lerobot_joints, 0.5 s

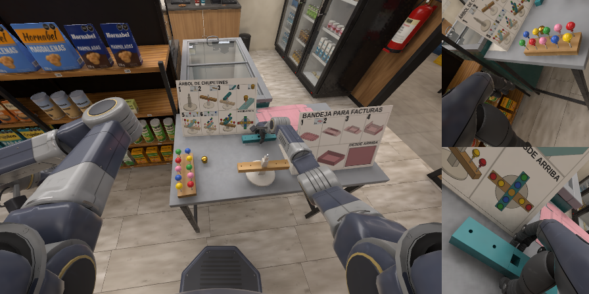R joints 14 53 -39 29 34 -40 -5, 709 -216 837, 0 0 -100, 99 13 0, 48, tips 15 15 124, 24 78 125, 6 78 125, -10 40 66, -22 39 59. L joints 10 85 98 101 -62 -114 -142, 335 438 1022, -1 0 -100, -84 55 1, 96, tips 15 12 123, 21 -106 124, 4 -106 125, -13 -107 122, -28 -104 102. Torso joints 667. Base. Head 0 52. Camera 110 1 1521, 61 0 -79, 0 -100 0
{"right_j1.pos": 14.2, "right_j2.pos": 53.2, "right_j3.pos": -39.2, "right_j4.pos": 29.3, "right_j5.pos": 34.2, "right_j6.pos": -40.4, "right_j7.pos": -4.6, "right_grip.pos": 50, "right_thumb_x.pos": 15.4, "right_thumb_y.pos": 14.7, "right_thumb_z.pos": 124.3, "right_index_x.pos": 24.1, "right_index_y.pos": 77.9, "right_index_z.pos": 125.2, "right_middle_x.pos": 6.4, "right_middle_y.pos": 78.2, "right_middle_z.pos": 125.4, "right_ring_x.pos": -9.7, "right_ring_y.pos": 40.5, "right_ring_z.pos": 66.4, "right_little_x.pos": -21.5, "right_little_y.pos": 38.7, "right_little_z.pos": 59.4, "left_j1.pos": 10.4, "left_j2.pos": 84.8, "left_j3.pos": 97.7, "left_j4.pos": 101.3, "left_j5.pos": -61.7, "left_j6.pos": -113.7, "left_j7.pos": -142.3, "left_grip.pos": 100, "left_thumb_x.pos": 15.1, "left_thumb_y.pos": 12.0, "left_thumb_z.pos": 123.1, "left_index_x.pos": 21.1, "left_index_y.pos": -105.7, "left_index_z.pos": 124.2, "left_middle_x.pos": 4.0, "left_middle_y.pos": -106.2, "left_middle_z.pos": 125.3, "left_ring_x.pos": -12.6, "left_ring_y.pos": -106.9, "left_ring_z.pos": 121.5, "left_little_x.pos": -28.2, "left_little_y.pos": -104.4, "left_little_z.pos": 102.2, "t1.pos": 667.0, "forward.pos": 0.0, "left.pos": 0.0, "turn_left.pos": 0.0, "pan.pos": 0.0, "tilt.pos": 52.0}

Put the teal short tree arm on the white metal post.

{"right_j1.pos": 14.2, "right_j2.pos": 53.2, "right_j3.pos": -39.2, "right_j4.pos": 29.3, "right_j5.pos": 34.2, "right_j6.pos": -40.4, "right_j7.pos": -4.6, "right_grip.pos": 32, "right_thumb_x.pos": 15.5, "right_thumb_y.pos": 22.9, "right_thumb_z.pos": 124.3, "right_index_x.pos": 24.1, "right_index_y.pos": 67.2, "right_index_z.pos": 125.2, "right_middle_x.pos": 6.3, "right_middle_y.pos": 67.4, "right_middle_z.pos": 125.4, "right_ring_x.pos": -9.7, "right_ring_y.pos": 40.5, "right_ring_z.pos": 66.5, "right_little_x.pos": -21.4, "right_little_y.pos": 38.7, "right_little_z.pos": 59.4, "left_j1.pos": 10.4, "left_j2.pos": 84.8, "left_j3.pos": 97.7, "left_j4.pos": 101.3, "left_j5.pos": -61.7, "left_j6.pos": -113.7, "left_j7.pos": -142.3, "left_grip.pos": 100, "left_thumb_x.pos": 15.0, "left_thumb_y.pos": 12.0, "left_thumb_z.pos": 123.1, "left_index_x.pos": 21.1, "left_index_y.pos": -105.7, "left_index_z.pos": 124.2, "left_middle_x.pos": 4.0, "left_middle_y.pos": -106.2, "left_middle_z.pos": 125.3, "left_ring_x.pos": -12.6, "left_ring_y.pos": -106.9, "left_ring_z.pos": 121.5, "left_little_x.pos": -28.2, "left_little_y.pos": -104.4, "left_little_z.pos": 102.2, "t1.pos": 667.1, "forward.pos": 0.0, "left.pos": 0.0, "turn_left.pos": 0.0, "pan.pos": 0.0, "tilt.pos": 52.0}
